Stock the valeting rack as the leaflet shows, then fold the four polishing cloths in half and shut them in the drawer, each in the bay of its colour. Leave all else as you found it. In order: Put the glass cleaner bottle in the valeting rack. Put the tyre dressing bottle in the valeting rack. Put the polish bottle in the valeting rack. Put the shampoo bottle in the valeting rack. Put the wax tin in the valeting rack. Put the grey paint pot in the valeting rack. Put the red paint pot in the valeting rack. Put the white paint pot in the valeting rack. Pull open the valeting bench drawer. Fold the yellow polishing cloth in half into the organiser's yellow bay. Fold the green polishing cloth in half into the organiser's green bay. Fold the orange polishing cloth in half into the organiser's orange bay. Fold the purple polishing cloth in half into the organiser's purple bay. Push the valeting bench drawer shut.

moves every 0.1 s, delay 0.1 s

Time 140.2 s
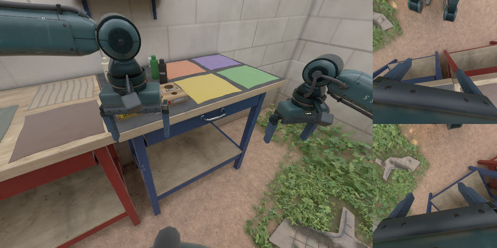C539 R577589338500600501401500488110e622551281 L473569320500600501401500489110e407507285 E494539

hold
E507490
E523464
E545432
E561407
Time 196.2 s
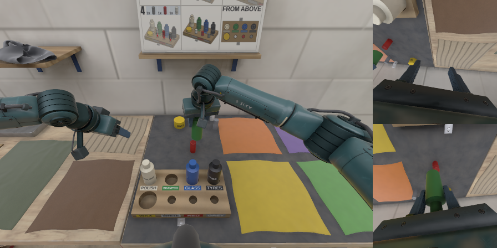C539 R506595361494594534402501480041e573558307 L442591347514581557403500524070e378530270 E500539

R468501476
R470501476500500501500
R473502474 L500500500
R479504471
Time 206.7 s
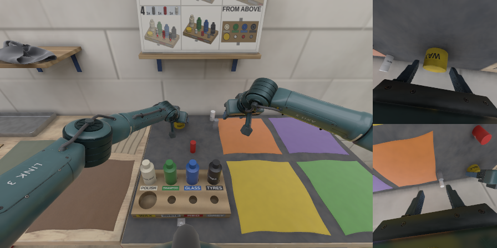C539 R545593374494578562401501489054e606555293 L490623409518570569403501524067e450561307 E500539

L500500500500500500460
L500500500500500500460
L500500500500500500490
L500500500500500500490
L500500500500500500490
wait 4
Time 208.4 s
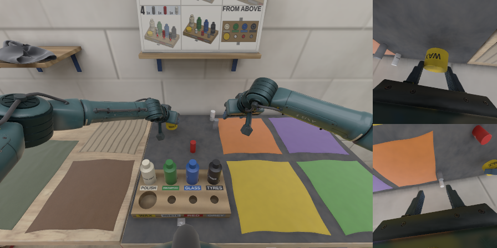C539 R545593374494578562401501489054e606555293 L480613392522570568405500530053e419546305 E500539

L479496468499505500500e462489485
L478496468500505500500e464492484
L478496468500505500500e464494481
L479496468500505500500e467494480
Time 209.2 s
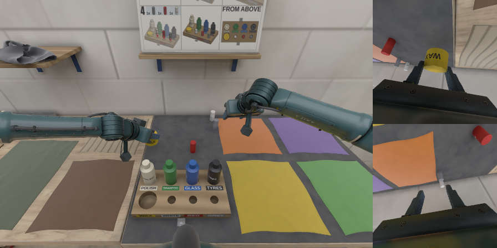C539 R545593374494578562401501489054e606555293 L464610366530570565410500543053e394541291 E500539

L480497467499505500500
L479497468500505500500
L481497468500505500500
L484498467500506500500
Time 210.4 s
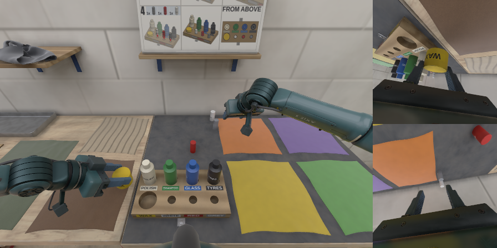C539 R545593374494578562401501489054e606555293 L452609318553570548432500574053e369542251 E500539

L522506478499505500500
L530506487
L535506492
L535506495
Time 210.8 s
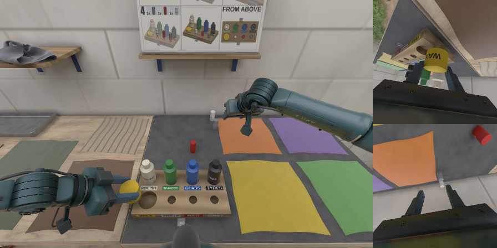C539 R545593374494578562401501489054e606555293 L465612310556570544437501578053e371545257 E500539

L526507497
L515507499
L506504500
L501501500
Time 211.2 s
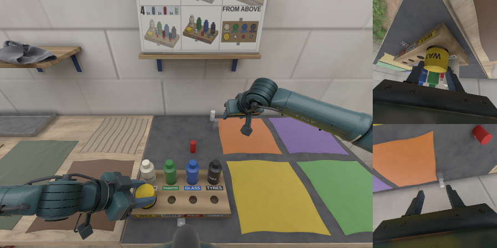C539 R545593374494578562401501489054e606555293 L472615309556570544437501578053e374549265 E500539

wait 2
L500501500
L500502501
L501503501
L501504500
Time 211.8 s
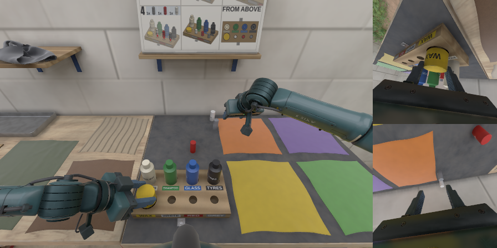C539 R545593374494578562401501489054e606555293 L472615309556570544437501578053e374550266 E500539

L500505500
L499506501
L500504501
hold
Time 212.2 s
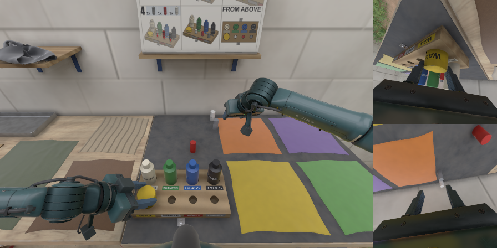C539 R545593374494578562401501489054e606555293 L473617309556570544437501578053e375551266 E500539

hold
L500503501
L500505501501500500500
L500506501
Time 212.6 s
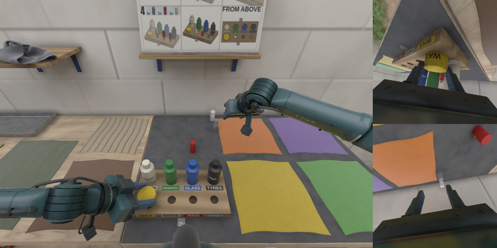C539 R545593374494578562401501489054e606555293 L473619309556570544437501578053e375551266 E500539

L500506502
L501506502
L500506502
hold
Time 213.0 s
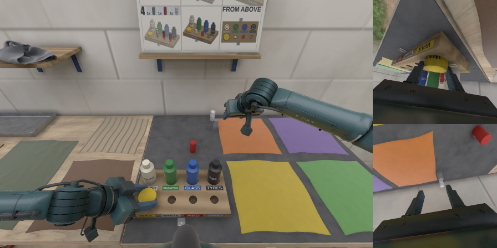C539 R545593374494578562401501489054e606555293 L473621309556570544437501578053e376553267 E500539

L500502502
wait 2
L500501502500500500515
L500501502500500500509
hold
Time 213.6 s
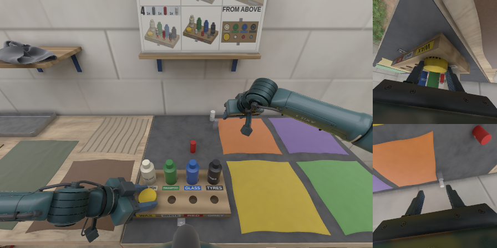C539 R545593374494578562401501489054e606555293 L473622309556570544437501578053e376553267 E500539

L501501499
hold
hold
hold
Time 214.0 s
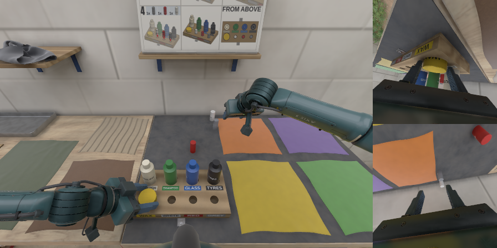C539 R545593374494578562401501489054e606555293 L473622310556570544437500578062e376554267 E500539

L497489498
L493479498
L483477502
L473480508
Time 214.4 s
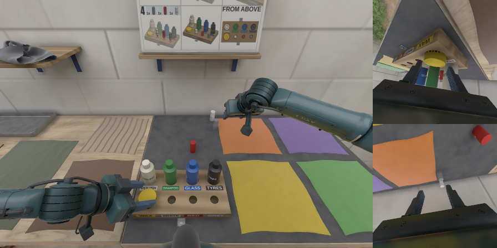C539 R545593374494578562401501489054e606555293 L471616309556570544437501578062e374551265 E500539

L465484513
L463487516500499500500
L468489515499497501500
L475490512497496502500
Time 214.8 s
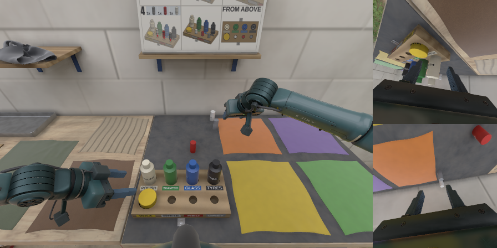C539 R545593374494578562401501489054e606555293 L456609315555570545436501577062e369543251 E500539

L485490512495493503500
L493489515494489504500
L497490515493487505500
L497491514493487505500
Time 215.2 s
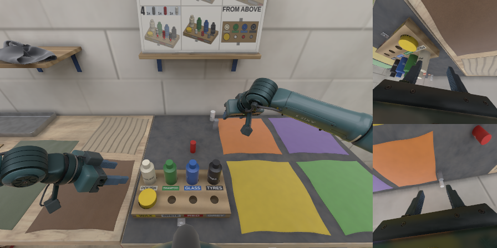C539 R545593374494578562401501489054e606555293 L450605321544577546425503567062e369540252 E500539

L498491513493488505500
L499490514493488505500
L498490514492487505500
L497491514492488505500
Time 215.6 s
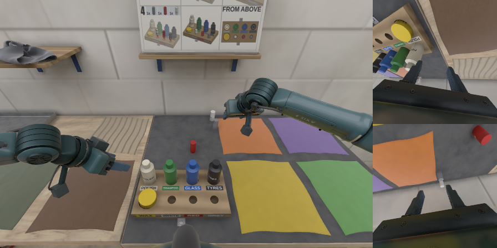C539 R545593374494578562401501489054e606555293 L449600327530585544414504551062e372536261 E500539

L496492514493488505500
L496492514493488505500
L497491514493488505500
L497490512493488505500
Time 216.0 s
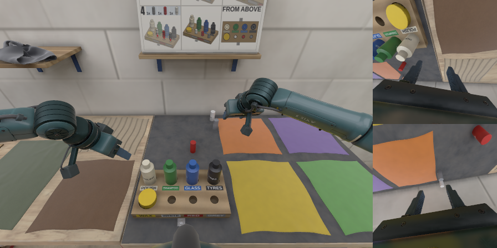C539 R545593374494578562401501489054e606555293 L447597332518590539407503537062e376533268 E500539

L498492509495490504500
L499494507497494502500
L500497504498497501500
hold
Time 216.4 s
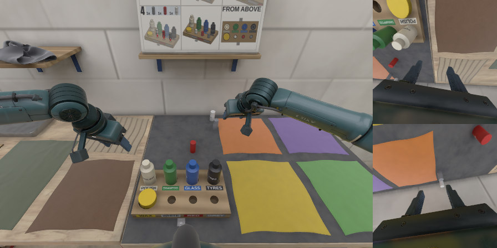C539 R545593374494578562401501489054e606555293 L447594335509593534403501525062e381529275 E500539

hold
hold
R499504505500500500492
R498509511499500500500
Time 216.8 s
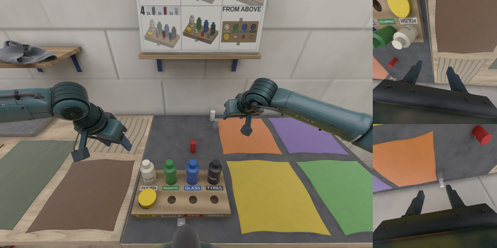C539 R545593374494578562401501489054e606555293 L447594336509594534403500524062e381529276 E500539

R495515516
R492517518499500500500
R492518519499500500500
R493518520499500500500
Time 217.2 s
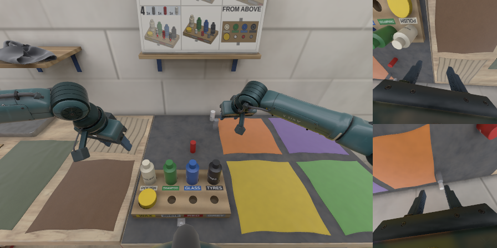C539 R542599381494579561401501489046e601557296 L447594336509594534403500524062e381529276 E500539

R493517520499500500500
R492517520499500500500
R492516520499500499500
R492515519499500499500
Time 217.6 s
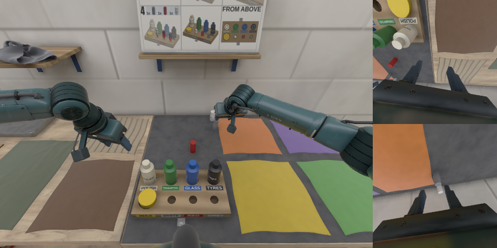C539 R539608391495581559401501489046e590560301 L447594336509594534403500524062e381529276 E500539

R493511516499500500500
R496508511
R498504505
hold
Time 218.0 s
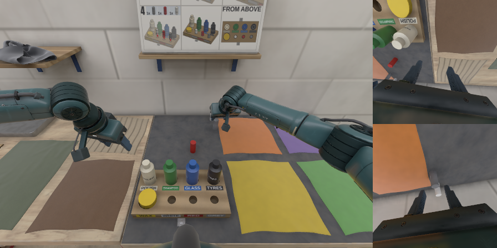C539 R537612396495581558401501489046e584561304 L447594336509594534403500524062e381529276 E500539

hold
R500500500
R500501501
R500504503
R499509506
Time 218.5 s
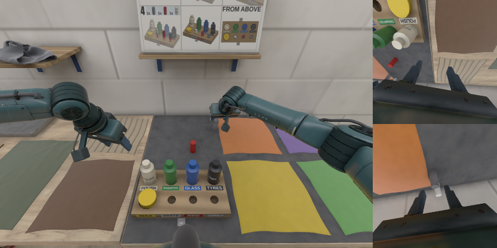C539 R537612396495581558401501489046e583562304 L447594336509594534403500524062e381529276 E500539

R498513509
R499516511
R499518511
R499518510
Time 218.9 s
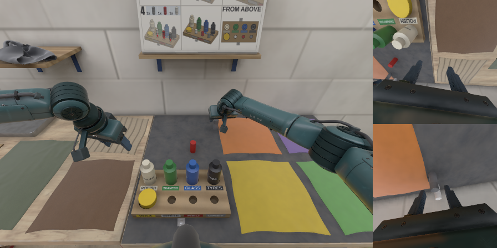C539 R536618400495581558401501489046e577564305 L447594336509594534403500524062e381529276 E500539

R499514508
R499509506
R500504503
R500501501
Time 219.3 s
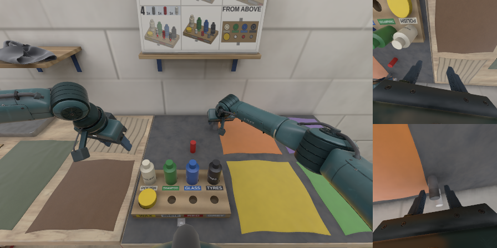C539 R535623403495581558401501489046e573565306 L447594336509594534403500524062e381529276 E500539

hold
hold
R500500500500500500460
R500500500500500500460
R500500500500500500460
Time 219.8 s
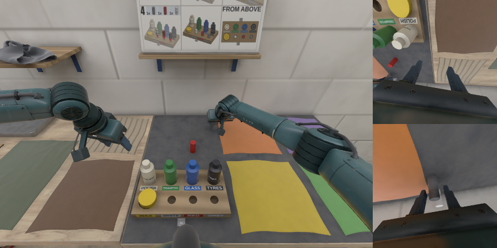C539 R535624403495581558401501489033e572565306 L447594336509594534403500524062e381529276 E500539

R500500500500500500467
hold
hold
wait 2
R500491497
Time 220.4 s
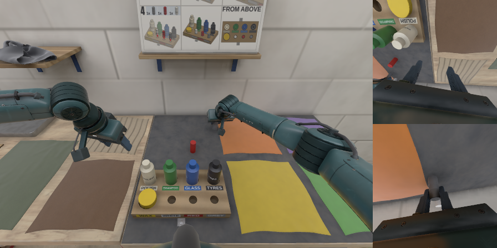C539 R536624403495581558401501489023e572565306 L447594336509594534403500524062e381529276 E500539

R501482492
R502476485500499500500
R502478478500498500500
R503484471500496500500
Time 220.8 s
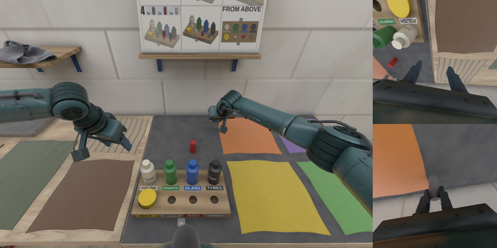C539 R536616398494581558401501488023e579563305 L447594336509594534403500524062e381529276 E500539

R505492466499495500500
R505497462499494500500
R504497459499494500500
R505497458499494500500
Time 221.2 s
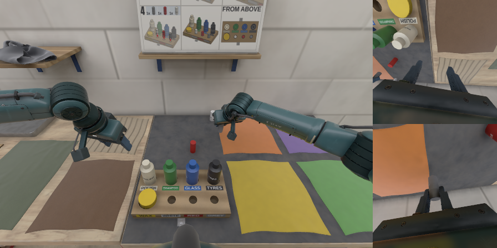C539 R538612384490581558402502481023e594562299 L447594336509594534403500524062e381529276 E500539

R505497458500494500500
R505497459500494500500
R504496460499494501500
R505497460499493501500
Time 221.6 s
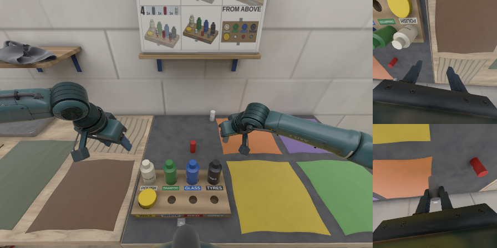C539 R540610366485581557404502472023e607561291 L447594336509594534403500524062e381529276 E500539

R506499460499493500500
R506500460500494500500
R504500460500494500500
R501500459499492500500
